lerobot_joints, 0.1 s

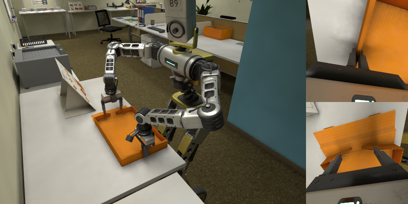R joints 89 49 -109 112 -98 72 -26, 394 -197 48, 0 0 -100, -100 0 0, 97. L joints 79 51 -101 110 -104 75 -118, 394 209 26, 0 1 -100, -1 -100 -1, 9. Torso joints 384. Base. Camera 741 861 727, -45 -74 -50, -86 52 0
{"right_j1.pos": 89.1, "right_j2.pos": 49.3, "right_j3.pos": -109.0, "right_j4.pos": 112.3, "right_j5.pos": -98.3, "right_j6.pos": 71.9, "right_j7.pos": -25.5, "right_grip.pos": 88, "left_j1.pos": 78.9, "left_j2.pos": 50.9, "left_j3.pos": -100.6, "left_j4.pos": 110.5, "left_j5.pos": -104.1, "left_j6.pos": 75.3, "left_j7.pos": -118.1, "left_grip.pos": 8, "t1.pos": 383.8, "forward.pos": 0.0, "left.pos": 0.0, "turn_left.pos": 0.0}

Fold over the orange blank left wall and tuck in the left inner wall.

{"right_j1.pos": 88.3, "right_j2.pos": 49.0, "right_j3.pos": -109.6, "right_j4.pos": 111.6, "right_j5.pos": -98.9, "right_j6.pos": 71.3, "right_j7.pos": -25.6, "right_grip.pos": 89, "left_j1.pos": 77.9, "left_j2.pos": 50.2, "left_j3.pos": -101.2, "left_j4.pos": 109.5, "left_j5.pos": -105.2, "left_j6.pos": 74.7, "left_j7.pos": -118.0, "left_grip.pos": 6, "t1.pos": 383.1, "forward.pos": -0.1, "left.pos": 0.1, "turn_left.pos": 0.0}
